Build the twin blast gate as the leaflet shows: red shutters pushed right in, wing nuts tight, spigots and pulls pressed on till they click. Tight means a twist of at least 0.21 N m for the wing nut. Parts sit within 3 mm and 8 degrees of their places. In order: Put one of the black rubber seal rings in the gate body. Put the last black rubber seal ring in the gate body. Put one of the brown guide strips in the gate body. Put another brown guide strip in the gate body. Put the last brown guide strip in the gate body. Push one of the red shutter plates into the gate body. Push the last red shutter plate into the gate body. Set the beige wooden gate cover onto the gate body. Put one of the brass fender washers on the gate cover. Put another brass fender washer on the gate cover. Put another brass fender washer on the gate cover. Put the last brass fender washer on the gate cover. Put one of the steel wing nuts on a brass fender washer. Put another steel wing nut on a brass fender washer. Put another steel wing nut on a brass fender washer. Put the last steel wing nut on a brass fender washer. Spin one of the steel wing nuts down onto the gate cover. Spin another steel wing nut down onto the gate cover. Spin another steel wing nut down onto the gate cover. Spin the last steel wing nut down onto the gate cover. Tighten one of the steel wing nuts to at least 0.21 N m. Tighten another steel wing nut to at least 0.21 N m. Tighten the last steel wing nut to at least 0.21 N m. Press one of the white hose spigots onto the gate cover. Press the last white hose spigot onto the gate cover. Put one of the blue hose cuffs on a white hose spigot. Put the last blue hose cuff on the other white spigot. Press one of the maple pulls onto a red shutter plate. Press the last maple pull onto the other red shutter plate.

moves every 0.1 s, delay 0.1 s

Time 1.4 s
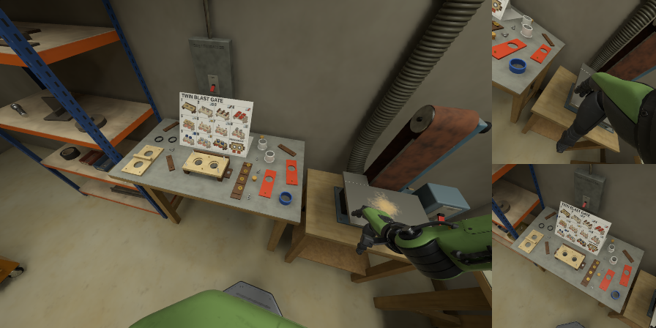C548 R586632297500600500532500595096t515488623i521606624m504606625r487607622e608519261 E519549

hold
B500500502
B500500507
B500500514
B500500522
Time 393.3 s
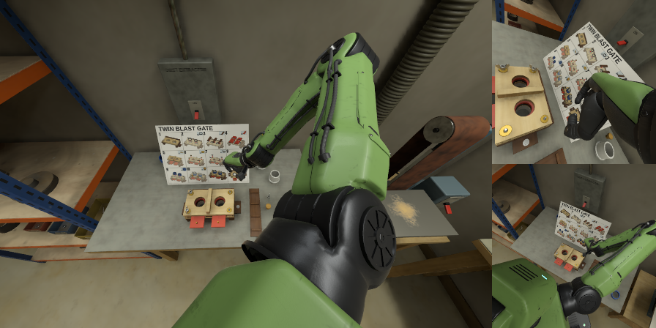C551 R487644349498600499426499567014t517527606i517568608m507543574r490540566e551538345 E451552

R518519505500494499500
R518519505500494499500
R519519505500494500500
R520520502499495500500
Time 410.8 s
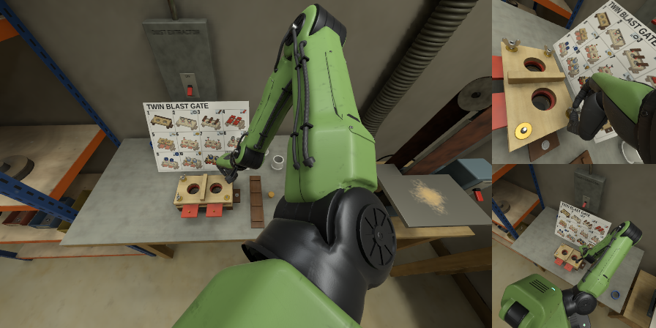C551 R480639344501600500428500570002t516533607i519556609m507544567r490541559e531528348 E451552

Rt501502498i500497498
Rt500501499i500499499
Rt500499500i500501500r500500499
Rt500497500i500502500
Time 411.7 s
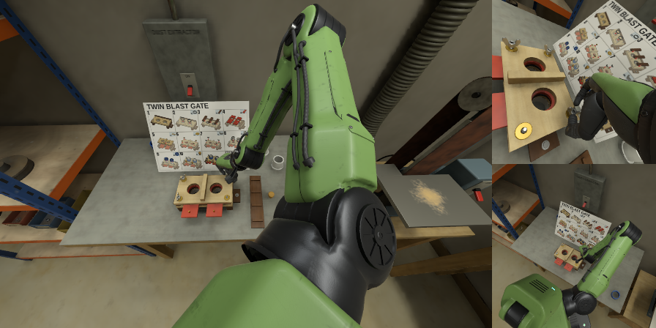C551 R480639344501600500428501570013t516527607i518564609m507544568r490541561e531528348 E451552

hold
Rm500500502
Rm500500501
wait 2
R500498500
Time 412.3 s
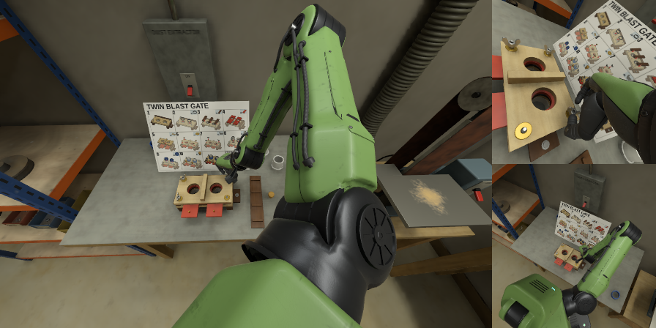C551 R480639344501600500428501570014t517526606i517567608m506544574r490540566e531528348 E451552

R500492500e501493500
R500484500e499484500
R500477500e502479500
R500472500e507478499
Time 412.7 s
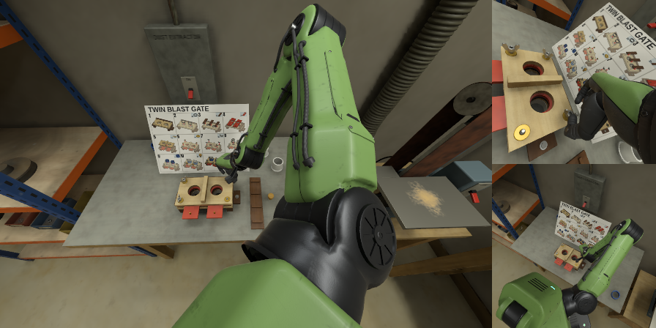C551 R480639344501600500428501570014t517526606i517567608m506544574r490540566e531530348 E451552

R500471500e508478499
R501473500e505478499
R501475500e502478500
R500476500e500478500
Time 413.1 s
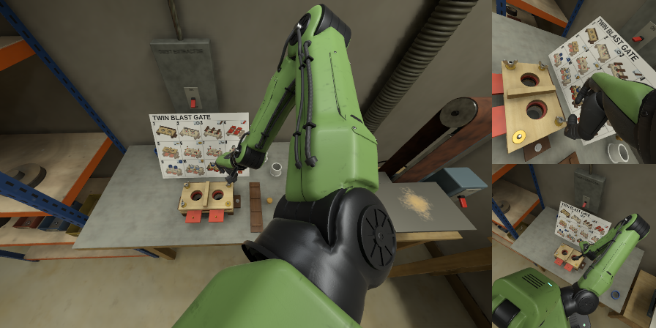C551 R480637344499600501428499569014t517526606i517567608m506544574r490540566e533530348 E451552

R500477500e499478500
R500479500e497478500
R500484500e492479501
R500491500e494488501
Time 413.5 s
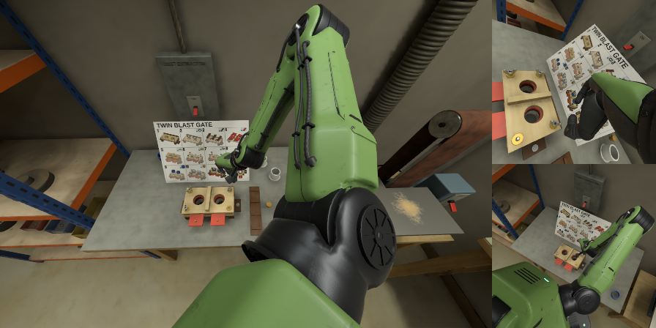C551 R480638344500600500428500570014t517526606i517567608m506544574r490540566e533530348 E451552

hold
hold
hold
R500496500e500496500
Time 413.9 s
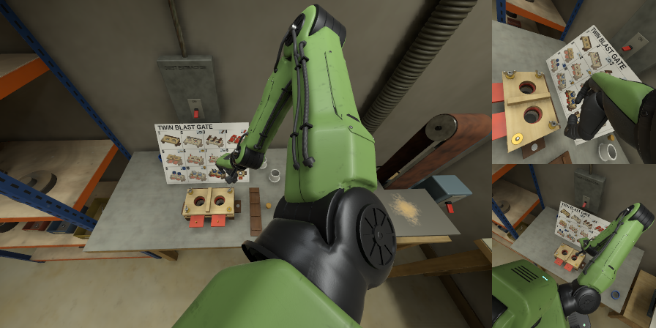C551 R480639344501600500428501570014t517526606i517567608m506544574r490540566e531528348 E451552

R499489500e500489500
R499483500e500483500
R500482500e501483500
R500488500e501488500
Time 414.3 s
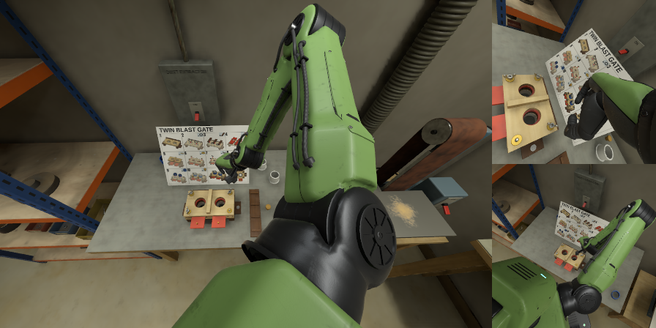C551 R480639344501600500428501570014t517526606i517567608m506544574r490540566e531529348 E451552

hold
R500500500
hold
hold
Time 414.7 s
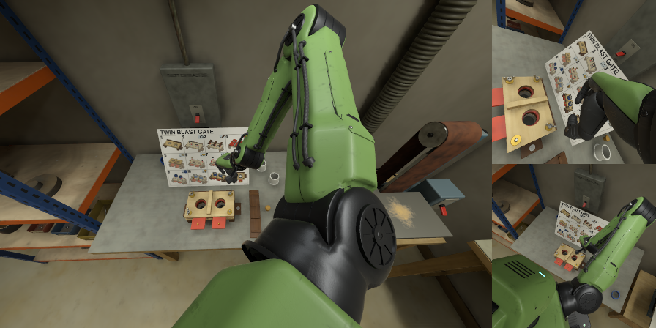C551 R480639344501600500428501570014t517526606i517567608m506544574r490540566e531528348 E451552

hold
R503501499500499500500
R507504498499498499500
R511506498499497499500
R513508497499496499500
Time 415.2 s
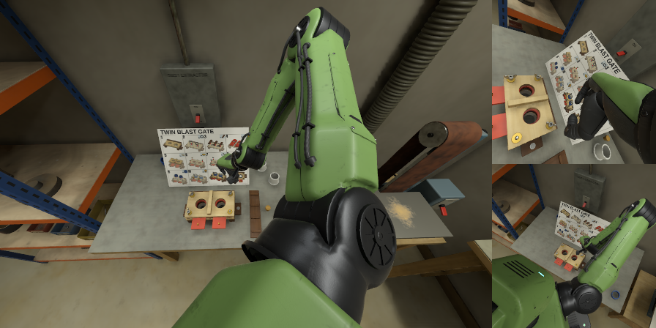C551 R482640344501600499427501569014t517526606i517567608m506544574r490540566e535530348 E451552

R514510496499495499500
R515511496499495499500
R516512495499495500500
R516513494499495500500
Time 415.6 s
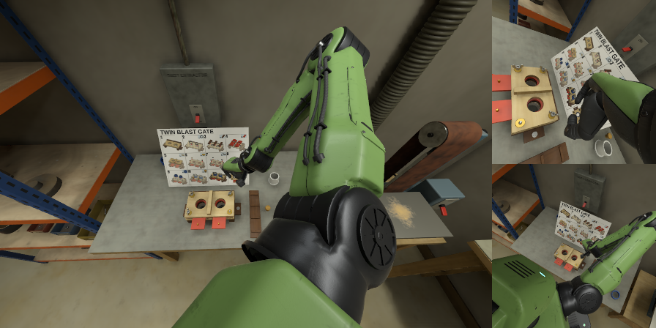C551 R488644342503600498423503564014t517526606i517567608m506544574r490540566e548537346 E451552

R516514493499495500500
R516515492500495500500
R516516491500495500500
R516516489500495500500
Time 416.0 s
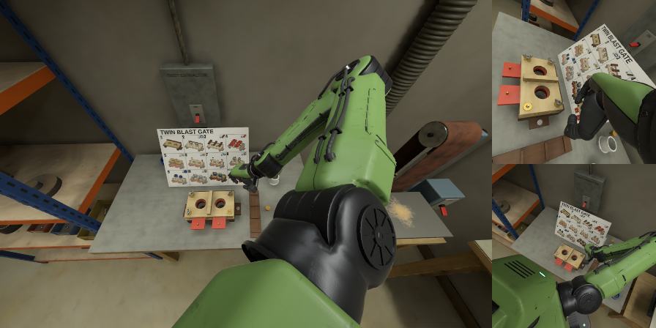C551 R494650339502600498418503558014t517526606i517567608m506544574r490540566e564548341 E451552

R516517488500495501500
R517519487500495501500
R517519486500496501500
R517519484499496501500
